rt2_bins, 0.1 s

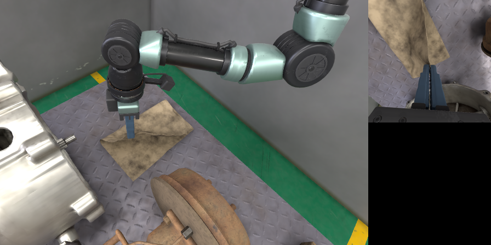R 345 122 124, 0 10 -99, -20 97 10, 2. Camera 283 386 600, -13 -53 -84, -99 0 15

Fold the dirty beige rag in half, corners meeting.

0 127 133 124 128 126 142 255
